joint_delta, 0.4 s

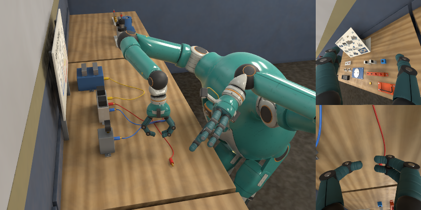R joints 131 55 -87 121 102 -72 -59, 408 -22 76, 6 12 -99, -88 47 0, 24, tips 0 -21 129, 12 20 130, -12 20 130. L joints 28 113 38 128 -107 84 -74, 501 360 331, 82 25 -51, -23 -67 -71, 126, tips 0 75 145, 12 -74 147, -12 -74 147. Torso joints 369. Base. Camera 934 906 859, -42 -75 -51, -87 49 0

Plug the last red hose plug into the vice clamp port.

R510295496332533442431501t500500500i500500500m500500500 L500499500501500499500500i500500500m500500500
